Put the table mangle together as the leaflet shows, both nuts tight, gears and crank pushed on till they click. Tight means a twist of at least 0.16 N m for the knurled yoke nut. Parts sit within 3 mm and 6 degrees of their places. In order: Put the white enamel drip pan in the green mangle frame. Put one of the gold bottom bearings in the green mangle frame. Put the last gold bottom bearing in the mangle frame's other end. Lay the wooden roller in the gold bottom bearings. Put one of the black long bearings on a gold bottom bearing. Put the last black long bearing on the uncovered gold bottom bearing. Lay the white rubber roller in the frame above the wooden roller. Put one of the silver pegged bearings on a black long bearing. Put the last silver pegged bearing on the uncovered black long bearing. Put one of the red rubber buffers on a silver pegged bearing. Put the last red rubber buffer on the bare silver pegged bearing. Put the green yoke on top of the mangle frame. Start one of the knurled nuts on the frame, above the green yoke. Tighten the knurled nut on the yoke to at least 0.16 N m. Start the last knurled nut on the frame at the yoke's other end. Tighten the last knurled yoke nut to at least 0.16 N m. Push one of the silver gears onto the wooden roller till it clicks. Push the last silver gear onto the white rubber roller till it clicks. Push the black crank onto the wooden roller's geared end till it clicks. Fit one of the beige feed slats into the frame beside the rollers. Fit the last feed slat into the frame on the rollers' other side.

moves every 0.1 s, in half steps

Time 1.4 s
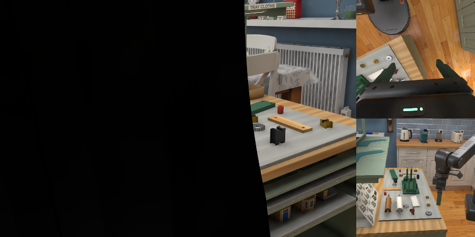C519 R384530370500600501401500484110e448425321

R502498499
B501498501
B502492504
R504500501 B504483507
B507474511
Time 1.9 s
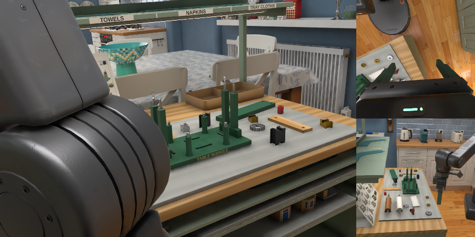C519 R388530370500600501402500482110e451425322

B510466514
B512459518
B514452520
B515446523
B517442525
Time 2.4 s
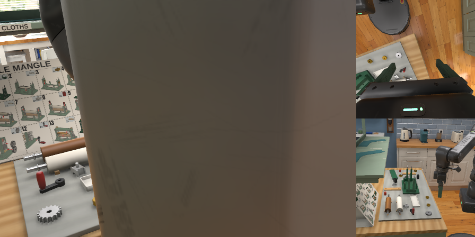C519 R406530374500600501403500475110e471425331

B518438527
B519435528
B520433529
B520432529
B520432529
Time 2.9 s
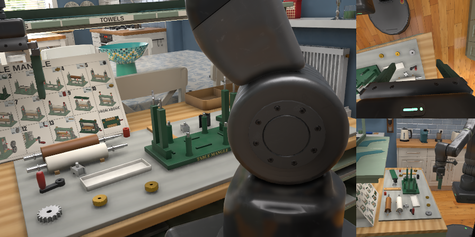C519 R430530383500600501406500465110e499425346

B520434528
B519437527
B517440526
B516445524
B514451522
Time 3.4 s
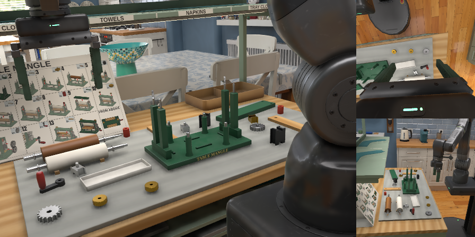C519 R452530393500600501410500456110e525425363

B512457519
B510464515
B508472512
B506480509
B503488505
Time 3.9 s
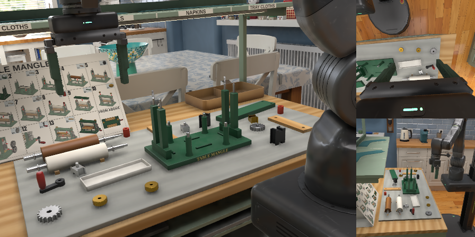C519 R462530399500600501412500452110e538425374

hold
hold
hold
hold
hold
R497500510503500501500
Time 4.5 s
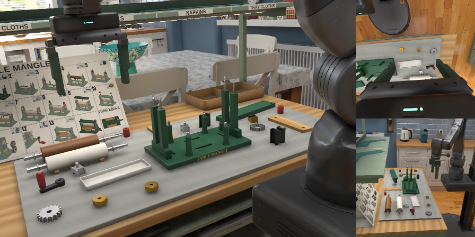C519 R462530399500600501412500452110e539425374

R489502521506500504500
R478506540511500507500
R472508557515500507500
R463512573519500510500
R456514584522500513500
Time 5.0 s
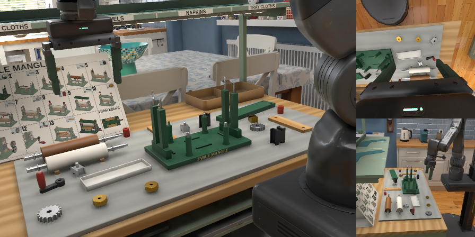C519 R455532411494599512412501452110e533427377

R455514588524500513500
R455512587524500513500
R455512587524500515500
R457514588524500515500
R455516588524500513500
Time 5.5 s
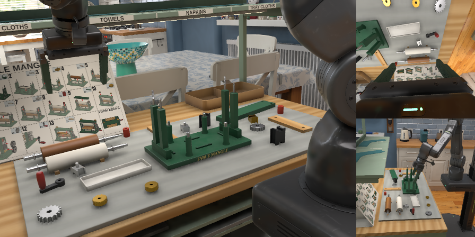C519 R443537434483593532412501452110e523432383

R453516587524500513500
R452514585524498515500
R453510583524498515500
R457508581524500515500
R461508580524500515500
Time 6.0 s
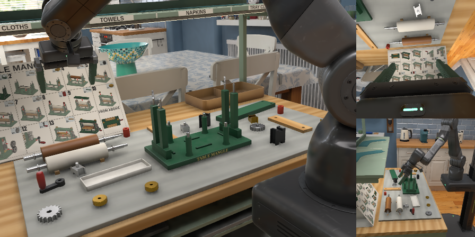C519 R430541457473582551412501452110e512441392

R461508580524500515500
R460508578522500513500
R463510573521500511500
R468510565519500510500
R477506547514498510500
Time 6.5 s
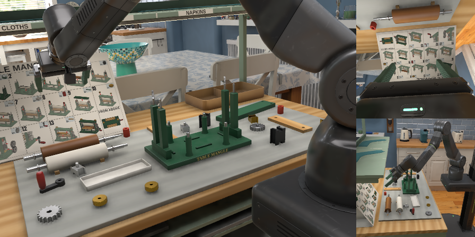C519 R419544477465568565412501452110e503450403

R487500528509498507500
R495496510
hold
hold
R503498501
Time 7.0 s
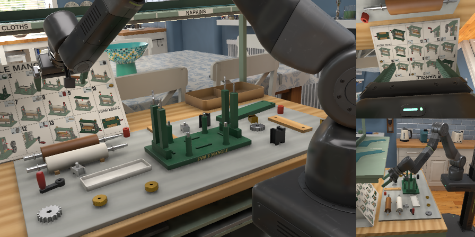C519 R417544481463564567413500451110e502452405

hold
R505500496499498498500
R507500489499494496500
R512500481496486495500
R518502474493480492496
